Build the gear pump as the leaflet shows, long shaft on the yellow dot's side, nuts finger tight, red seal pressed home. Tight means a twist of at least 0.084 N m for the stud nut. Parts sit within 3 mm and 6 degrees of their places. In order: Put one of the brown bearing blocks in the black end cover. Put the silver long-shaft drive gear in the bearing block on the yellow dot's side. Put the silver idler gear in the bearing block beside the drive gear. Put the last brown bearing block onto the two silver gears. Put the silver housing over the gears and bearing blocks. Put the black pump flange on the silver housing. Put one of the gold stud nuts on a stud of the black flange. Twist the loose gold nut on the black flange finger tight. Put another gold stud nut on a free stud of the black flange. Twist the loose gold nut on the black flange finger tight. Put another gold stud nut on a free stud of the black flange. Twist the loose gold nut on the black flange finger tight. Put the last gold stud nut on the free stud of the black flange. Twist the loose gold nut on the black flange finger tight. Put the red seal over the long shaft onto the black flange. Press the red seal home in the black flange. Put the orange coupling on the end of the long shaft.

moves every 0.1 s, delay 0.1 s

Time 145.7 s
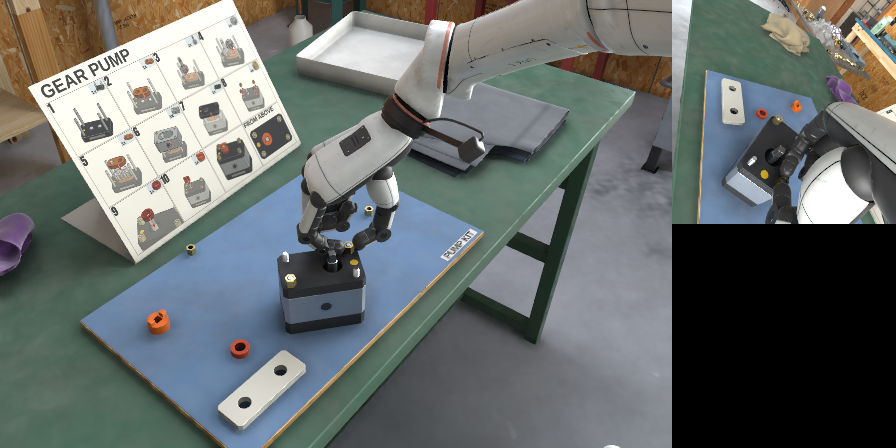C540 R504647417502600499403502475001t524549655i526581657m509562606r486557594l470555585e570534347

Rt501505498i501495497m500500498r500500498l500500498
Rt502513494i502489493m500499495r500500496l500500496
Rt502517492i503485490r500500496l501500496
Rm500500495r500500496l501501496
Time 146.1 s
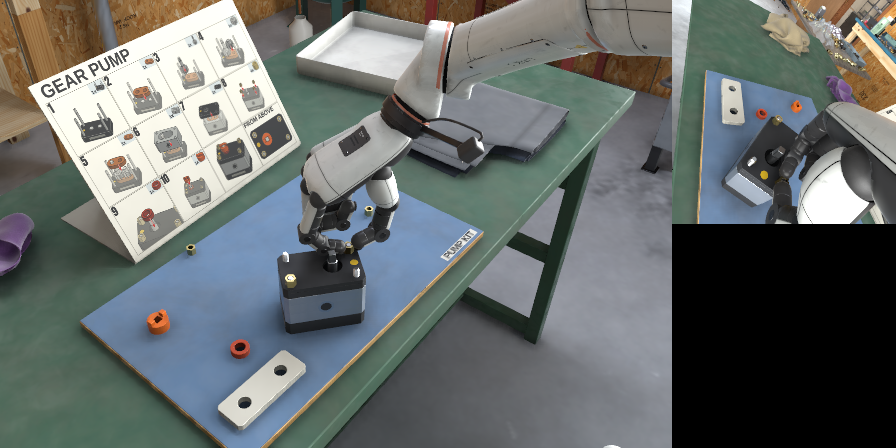C540 R503647417503600499403502475000t525551653i526579656m509561601r486557590l470555581e570534347

Rt502517493i503483491m500500495r500500496l501501496
R501500499m500500496r500501496
Rm500500496r500501496l500501497
Rt502517492i504483489m500500496r500501496l500501497
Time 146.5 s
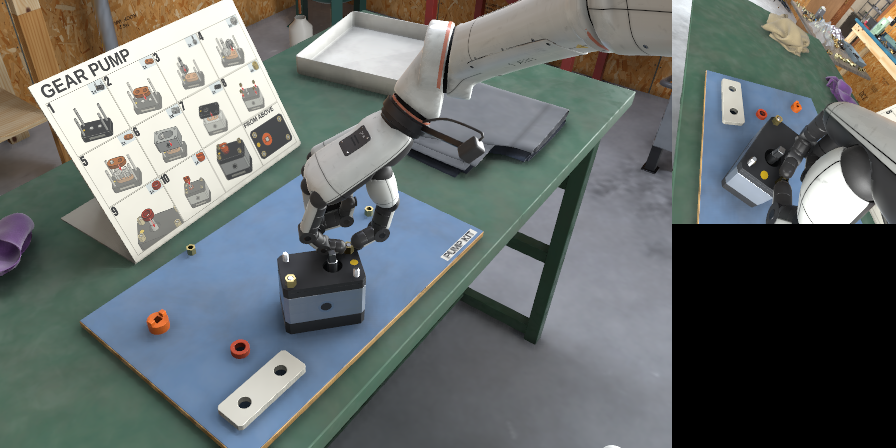C540 R503647417502600499403502475000t525551654i526579657m510562596r486557585l470557577e570534347

Rm500500496r500501496l500501497
Rm500501496l500501497
Rr499502498
Rm500502498r499502498l500501498
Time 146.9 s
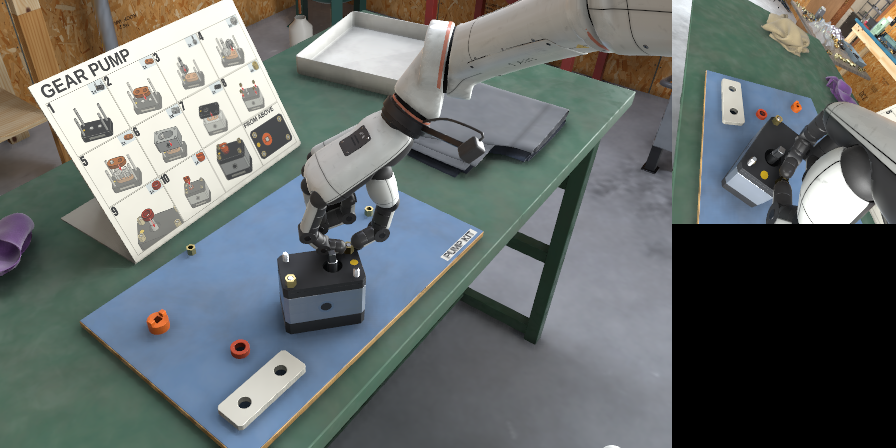C540 R503647417502600499403502475000t524551654i526579657m510563590r486559581l469558573e570534347

hold
Rm500501499r500502498
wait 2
R502501500500506500500
R502501500500512500500
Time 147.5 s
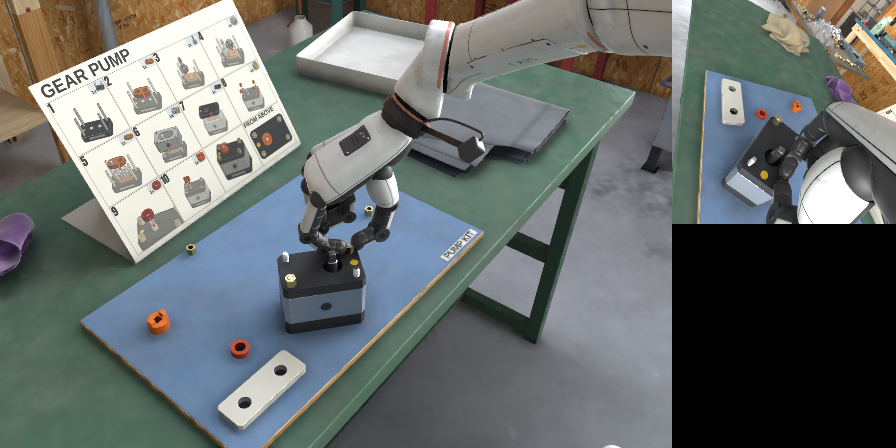C540 R504647417502600499402502478000t525551654i526580657m510564589r486561579l469559572e571534346

R502501500500515500500
R502501499500515500500
R502501499501515500500
R501501499501515500500
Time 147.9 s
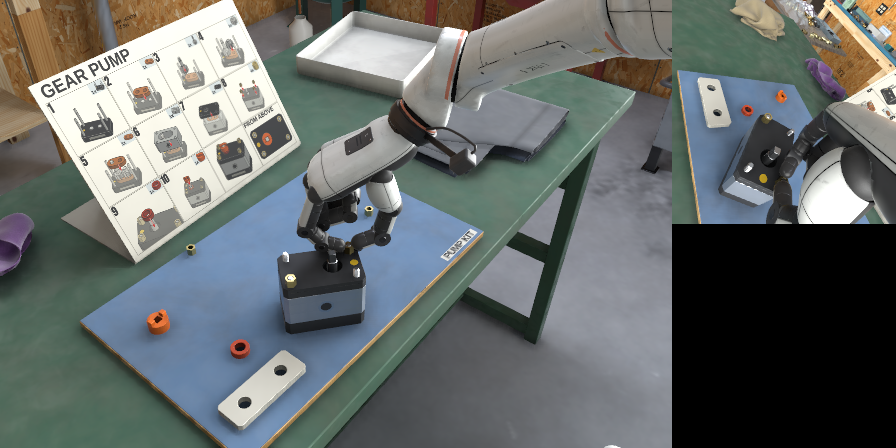C540 R504647417502600498400502500000t524551654i526580657m510564589r486561579l469559572e573531341

R501502499500515500500
R501502499500515500500
R501501499501515500500
R501501499501514500500
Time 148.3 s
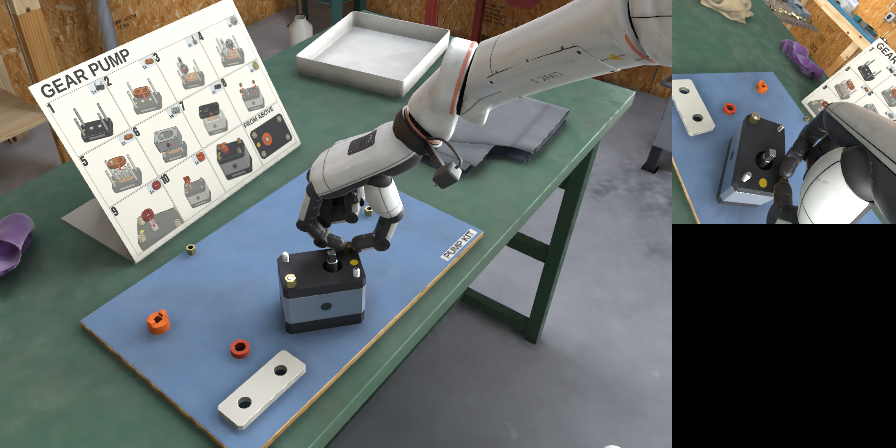C540 R504647417501600497402502522000t524551654i526580657m510564589r486561579l469559572e575529335

R501501499500515500500
R501501500500514499500
R501501499501509499500
R501501499501503500500
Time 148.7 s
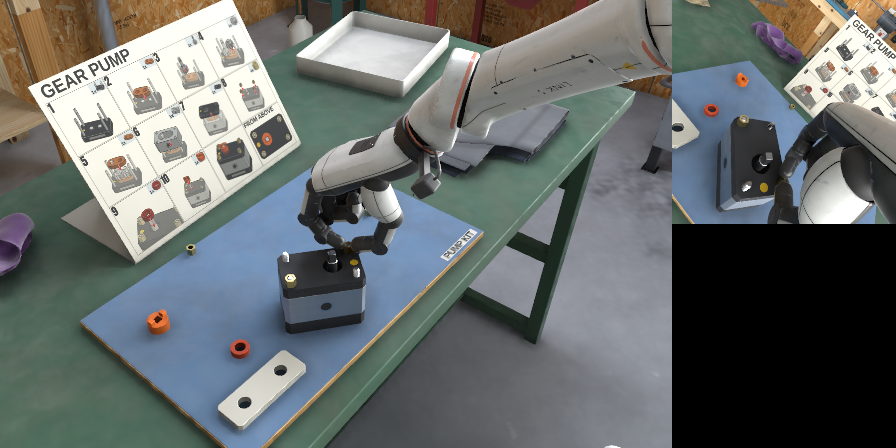C540 R504647417501600497408502539000t523551654i526580657m510564589r486561579l469559572e576528331

hold
R501499500
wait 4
Rt504515493i503485491
Rt502506498i501493497
Rt500499500i499500500
Ri499501500
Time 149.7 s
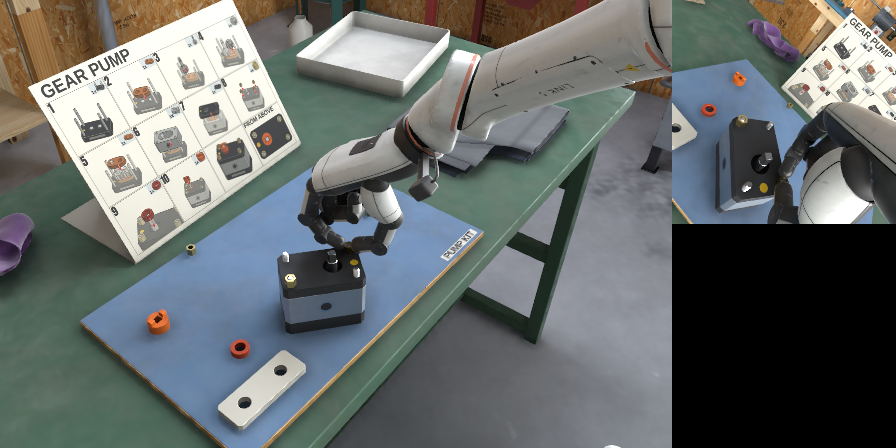C540 R504647417501600498408502539000t523551654i526580657m510564589r486561579l469559572e576528331

Rt500498500i500502500
Rt500498500i500503500
Rt500495500i500505499m500500501r500500501l500500501
Rt501494500i499507499m500499507r500499502l500499502
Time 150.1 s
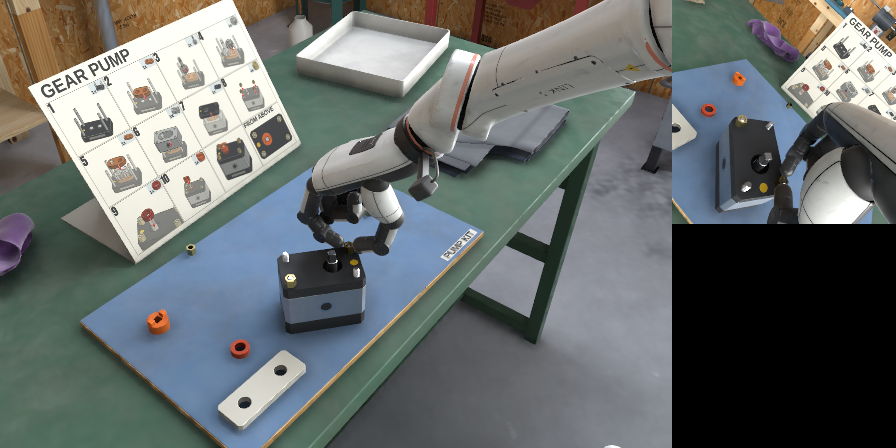C540 R504647417501600498408502539005t523547654i526584657m510564589r486561579l469559572e576528331

Rt501497500m500497510r500497509l501497507
Rt501500500i499502500m499498511r500498506l501498505
Rm499500508r500496506l501498507
Rm500500503r500498505l501499505
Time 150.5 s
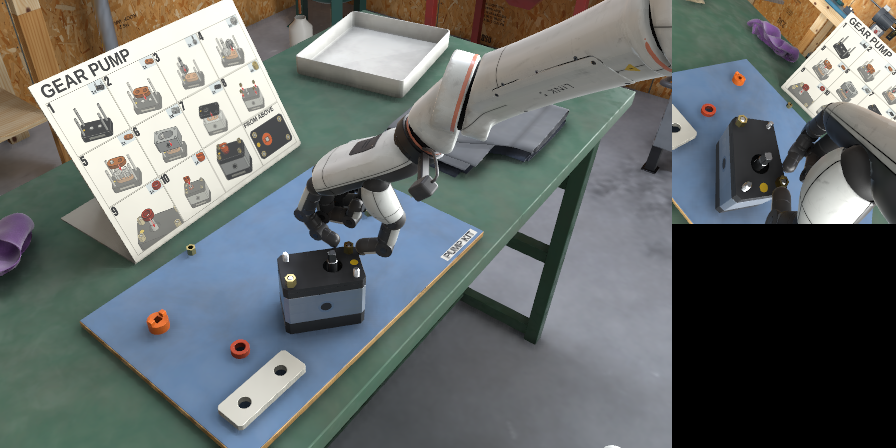C540 R504647417501600498408502539009t524545654i525589657m509561602r486557587l469556579e576528331

R500499499m500500503l501500505
R500491499r500500503l500500503
R500481499r500501502
R493472502500501500500m500501501r500501502
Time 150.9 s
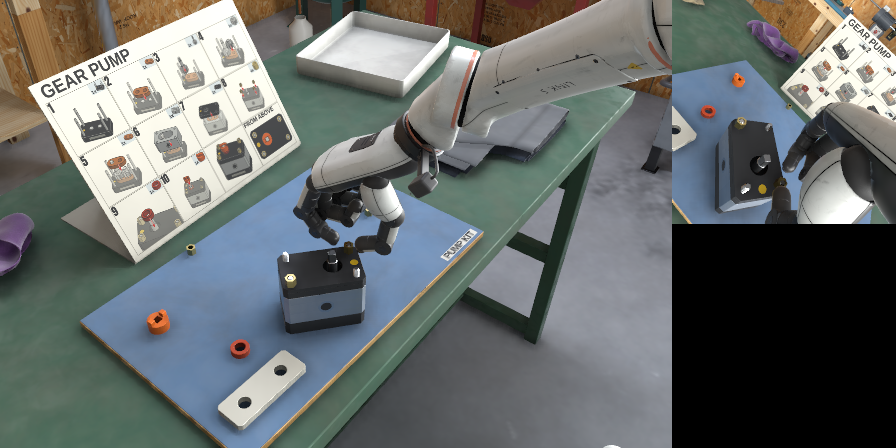C540 R504642417501600498408502540009t524545654i525589657m509561605r486556593l469555584e577527329

R485468505500503500500
R476475509500508500500
R470485512500514500500
R469494511500517500500
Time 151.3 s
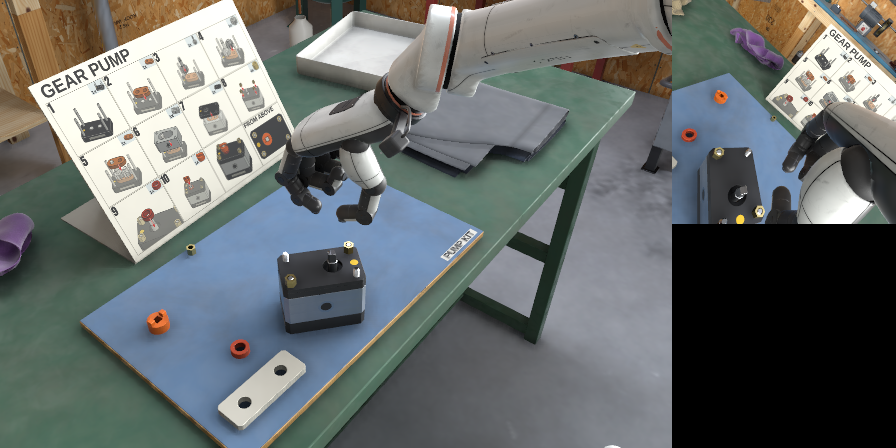C540 R493633422501600497415502553009t524545654i525589657m509562605r486557594l469555584e575528328

R471497509500517500500
R474499508501517500500
R475500508501517500500
R474499507502517501500
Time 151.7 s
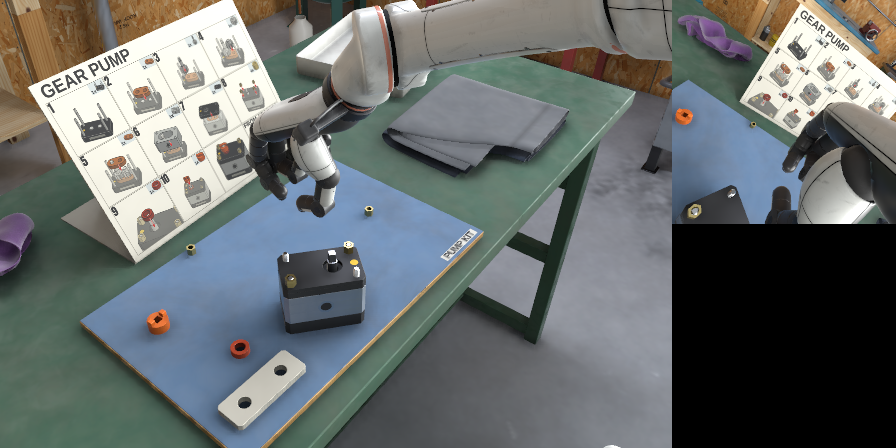C540 R483633425501600496430503571009t524545654i525589657m509562605r486557594l469555584e569529331

R474499508502516501500
R475499508501516500500
R475499509501518500500
R474498510501518500500
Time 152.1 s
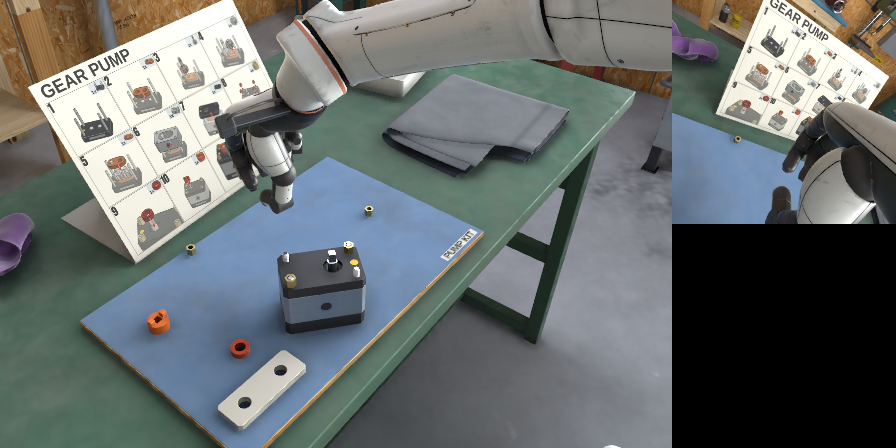C540 R472632429499600496450503587009t524545654i525589657m509562605r486557594l469555584e562532335

R473498510501518500500
R473499510501518499500
R473499510501518499500
R473500510501518500500
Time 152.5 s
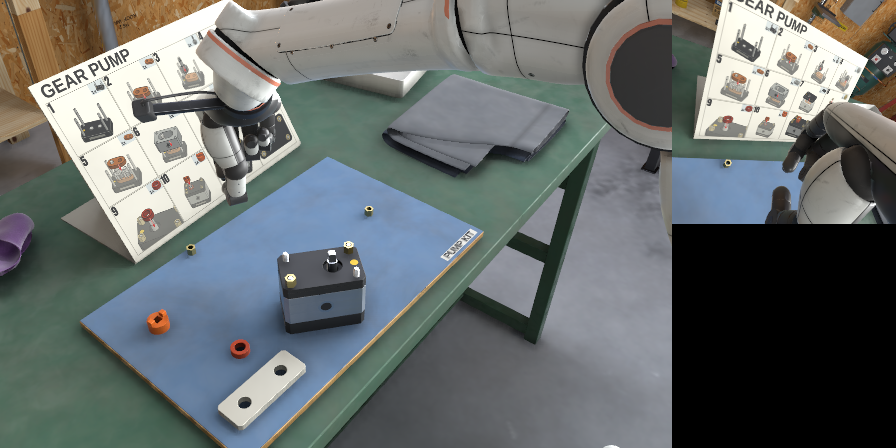C540 R460632433499600497476503597009t524545654i525589657m509562605r486557594l469555584e550538340

R474501509501518500500
R474504508501518500500
R475509508501518499500
R479518507501517499500
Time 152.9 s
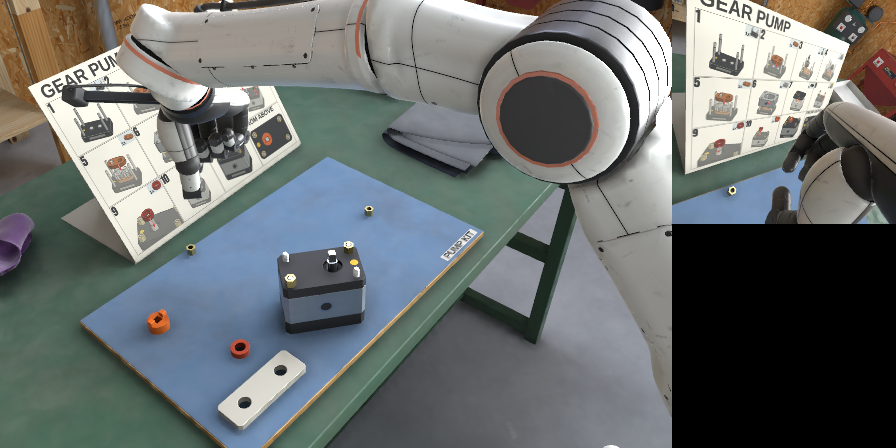C540 R448633437498600498504502600009t524545654i525589657m509562605r486557594l469555584e535550346

R487530505500516500500
R494539503500513500500
R499541501
R501537500501502500500
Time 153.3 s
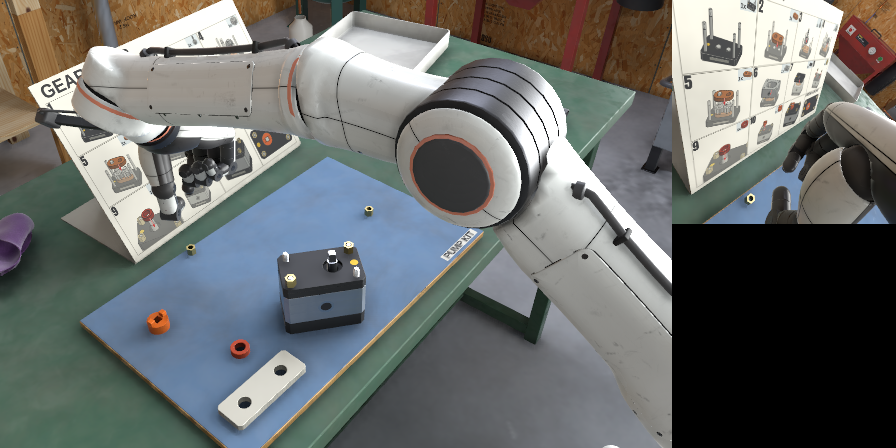C540 R444649439498600498522502598009t524545654i525589657m509562605r486557594l469555584e526562350

R502531499
R500522499
R500510499
hold
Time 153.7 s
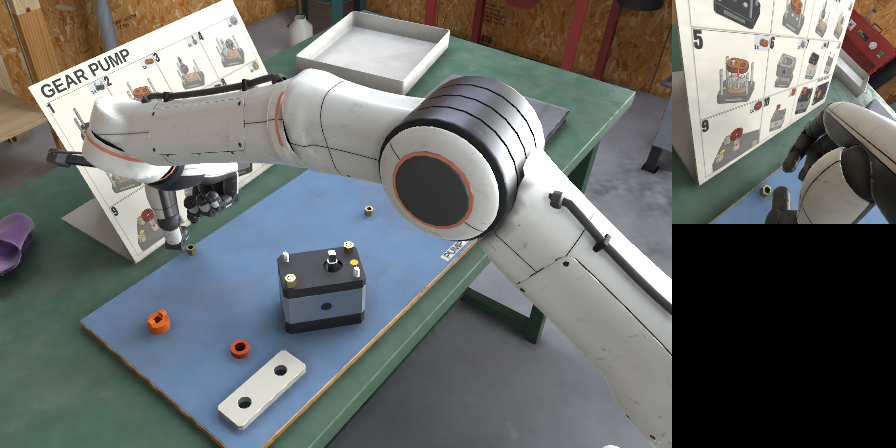C540 R444659439498600499522502597009t524545654i525589657m509562605r486557594l469555584e524564351

hold
R501499500
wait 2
R502499501
hold
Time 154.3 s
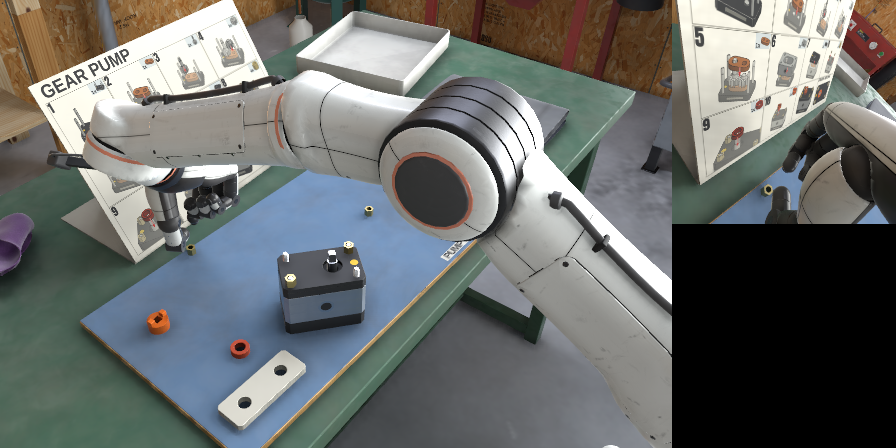C540 R444659439498600499522502597009t524545654i525589657m509562605r486557594l469555584e524564351

hold
hold
R500507498
R500515497500499500500
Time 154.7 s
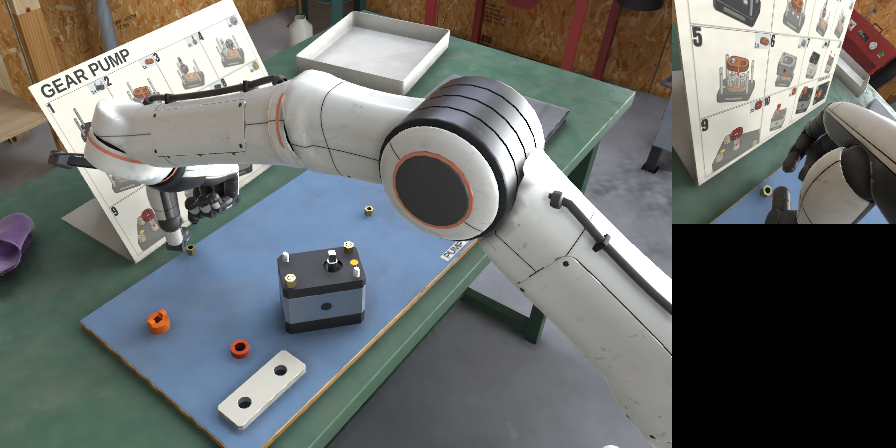C540 R444660439498600499522502598009t524545654i525589657m509562605r486557594l469555584e524565351

R501521497
R501519499500500501500
R501516500
R501511500
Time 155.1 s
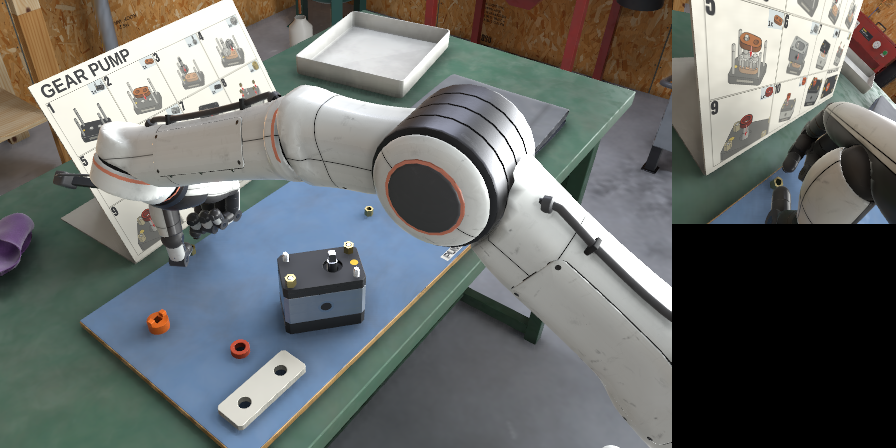C540 R444668438498600498522502598009t524545654i525589657m509562605r486557594l469555584e522567352

hold
R501500499
hold
hold
Rt501504500i501495500
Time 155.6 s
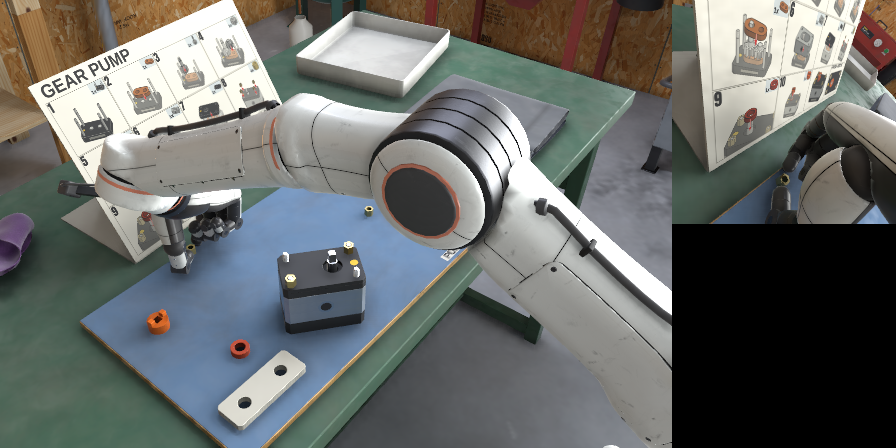C540 R444670438497600499522502598009t524545654i525589656m509562605r486557594l469555584e522568352

hold
Rt500504500
Ri500496500
Rt500502500i500496500
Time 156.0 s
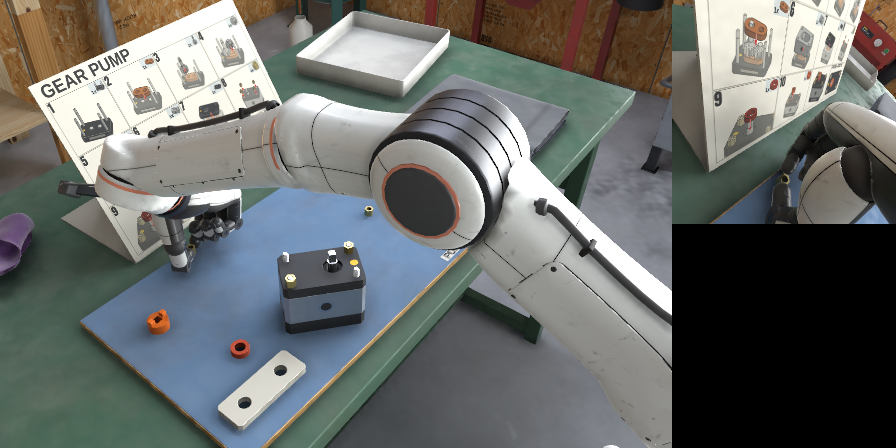C540 R444670438497600499522502598002t524550654i526584656m509562605r486557594l469555584e522568352

Rt500503500i500496500
Rt500503500i500496500
Rt500500499i500499500
Rt501502498i501497498m500500497r500501497l501501498
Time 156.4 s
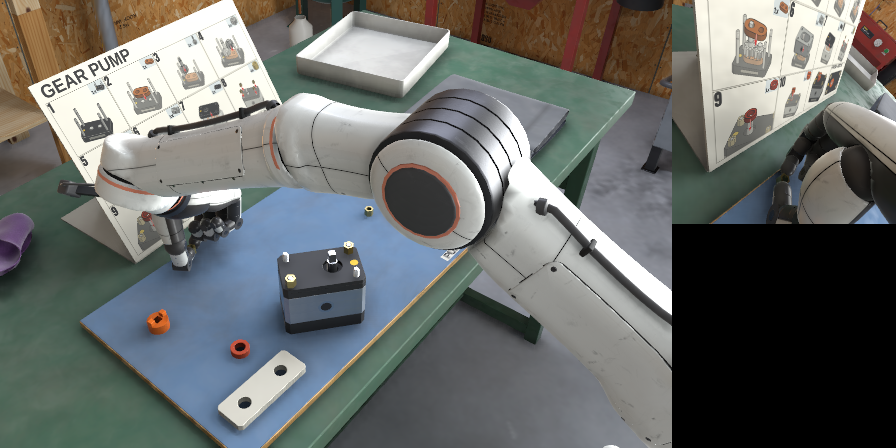C540 R444670438497600499522502598000t524551655i526582657m509562605r486557594l469555584e522567352

Rt501504497i501495497m500499495r500500496l501501496
Rt501504498m500500495r500500496
Rt500504499m500500495r500500496l501501496
Rm500500496r500500496l501501497
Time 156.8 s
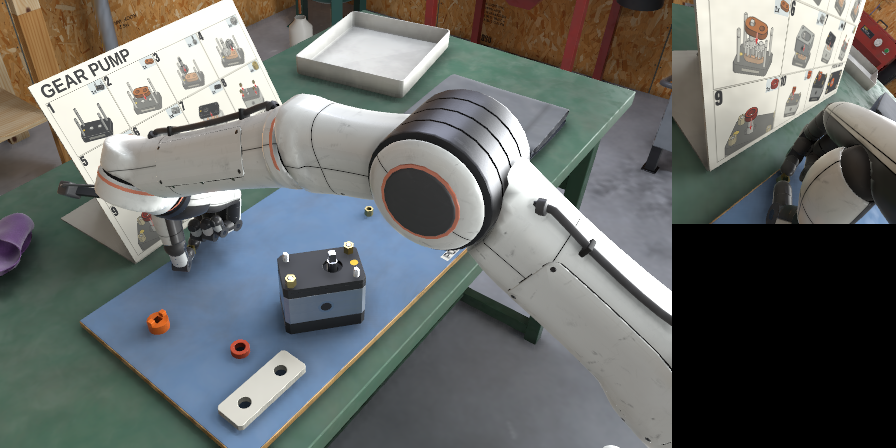C540 R444670438498600498522502598000t525551653i526581655m509562599r486557588l470557580e522568352

Rm500500496r499501496l501501497
Rt501505499i501495499m500500496r499501496l500501497
R501495500m500500496r500501496l500500497
R502488500m500500496r500501496l500501497
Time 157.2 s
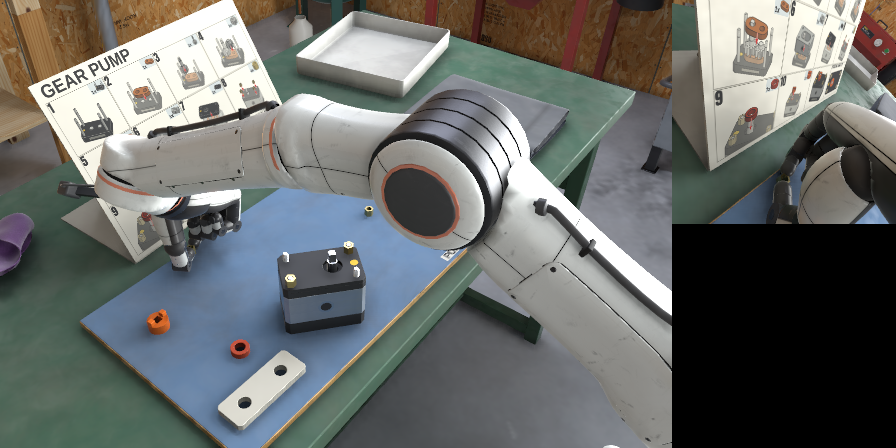C540 R444669438498600498522502598000t525552654i526581656m509562593r486558583l470558575e522567352

R508480495
R518475488m500501497r499502498l500501498
R528473481500501500500
R537473476m500502498r499502498
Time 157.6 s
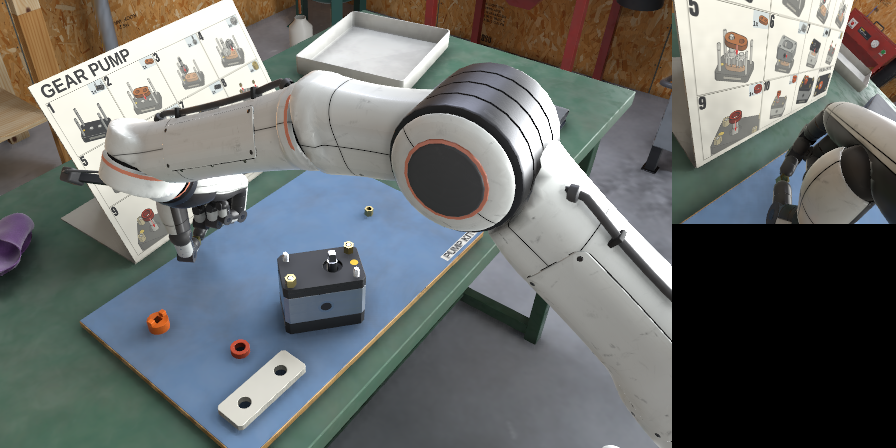C540 R452659432497600499522502597000t525552654i526581657m509563589r486560580l469559573e529556348

R541475473499501499500
R544475472499502499500
R543476473499502499500
R542477473499502499500
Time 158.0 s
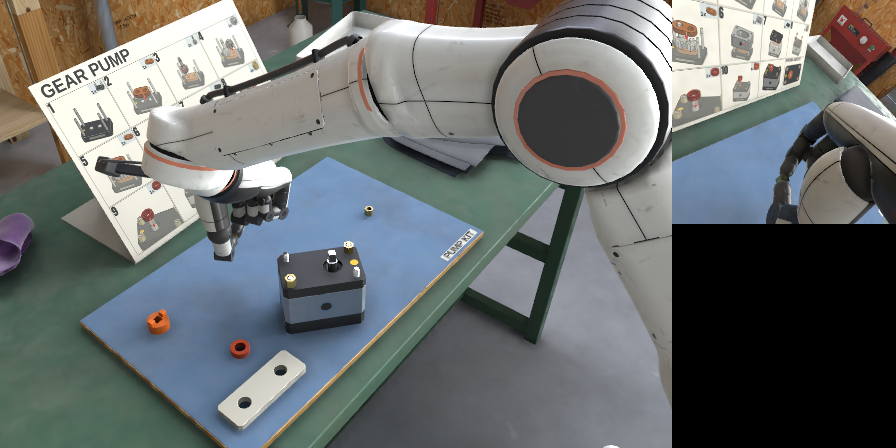C540 R470648420496600499524501597000t525552654i526581657m509564589r485561579l469559573e544540338

R538479475
R532482479
R525489485498501498500
R516498490
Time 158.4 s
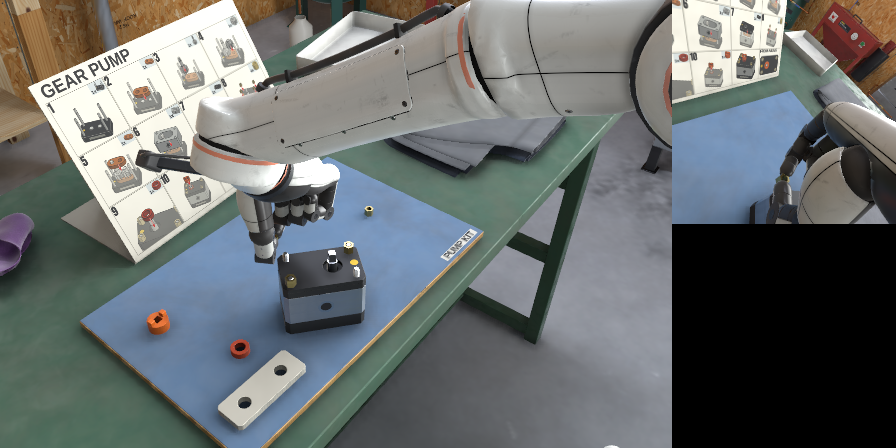C540 R482642412496600499525502597000t525552654i526581657m509564589r485561579l469559573e557532329

R509503495499501499500
hold
hold
R501500500
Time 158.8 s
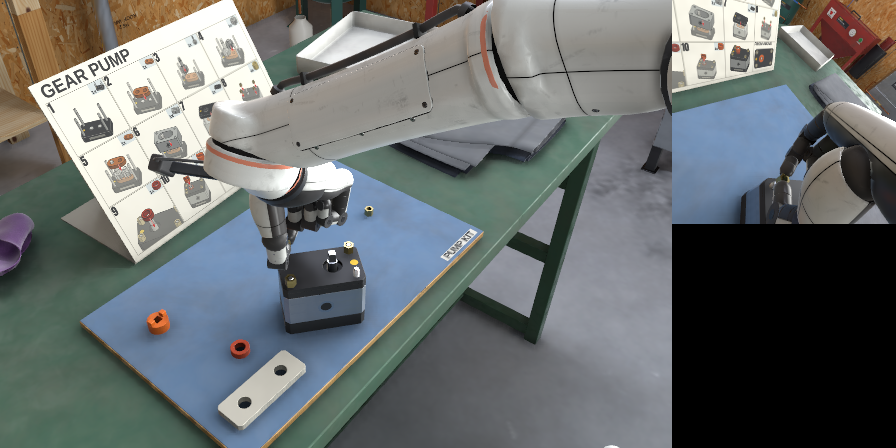C540 R484643411497600498526502596000t525552654i526581657m509564589r485561579l469559573e558531329

hold
R501501499500500499500
R500502499501500499500
R500505499502500500500
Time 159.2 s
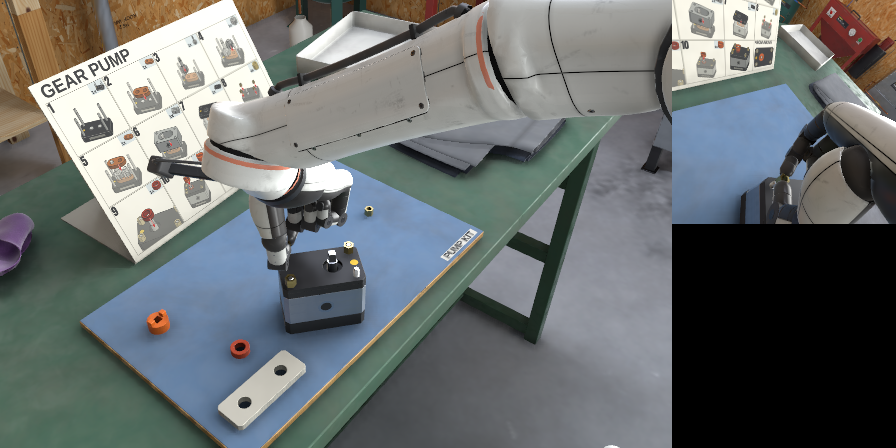C540 R484644411498600499526501597000t525552654i526581657m509564589r485561579l469559573e557532329

R501507499
R501507499
R501506500
R501505499500504500500
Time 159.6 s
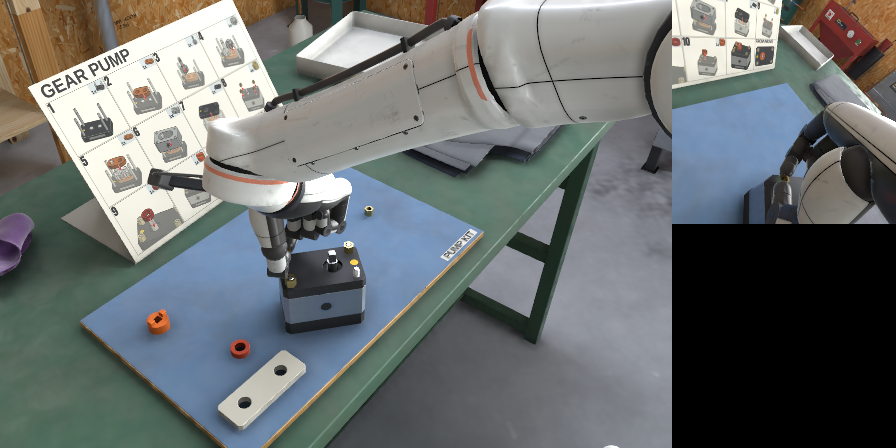C540 R484647411498600500526501596000t525551654i526581657m509564589r485561579l469559573e556532329

R501502499500511500500
R501501499500516500500
R501501499500517500500
R501501499500517500500
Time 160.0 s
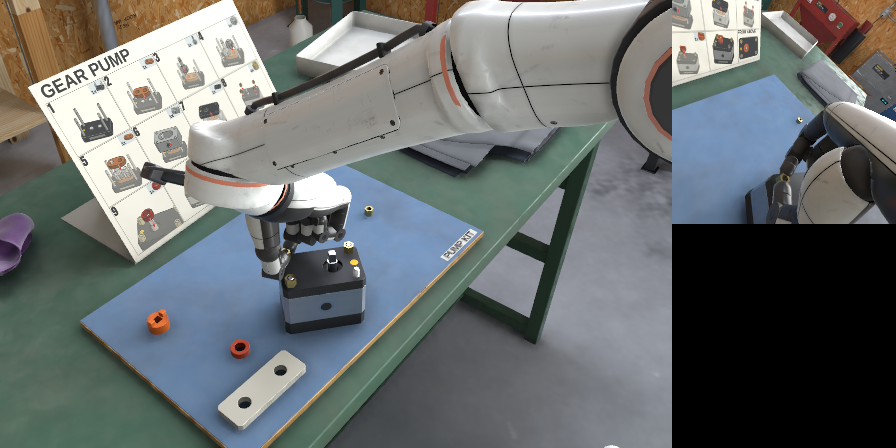C540 R484647411498600501545500589000t525551654i526581656m509564589r485561579l469559573e551535331

R501501499500517499500
R501501499499518499500
R500501499499518500500
R500501500499513500500
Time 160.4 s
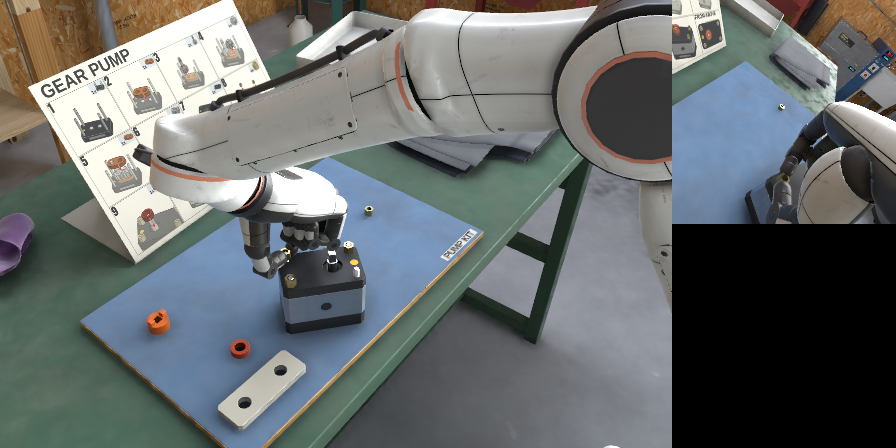C540 R483647410498600501567500574000t524551654i526581656m509564589r485561579l469559573e545539335

R501501500500506500500
hold
hold
R501499500500500500500
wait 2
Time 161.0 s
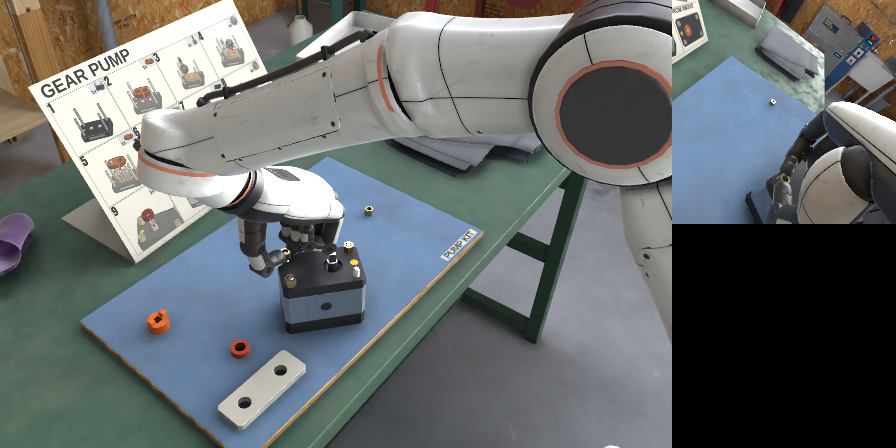C540 R483647410498600502571500571000t524551654i526581656m509564589r485561579l469559573e544540335

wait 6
Rt501502499i500498499
R501501499t500499500i500500501
R502501499499500500500i500501500
Rt500498500i500502500
R501500500t500498500i500502499
Rt500497500i500503500
Rt500496500i499505500m500498507r501497504l500500503
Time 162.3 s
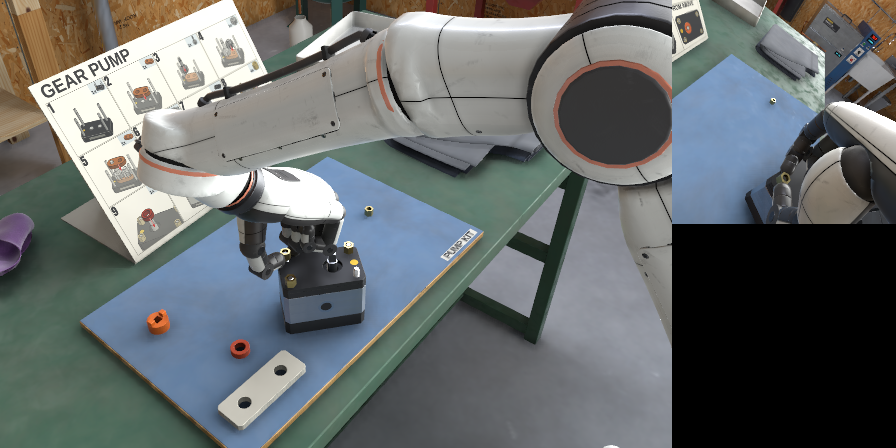C540 R483648410498600501571501571004t524549654i526584656m509564589r485561579l469559573e544540336

Rm500499508r500497509l500499505
Rm500500508r500497509l502496506
Rm500500508r500500503l501497506
Rm499499507r500500503l500500504
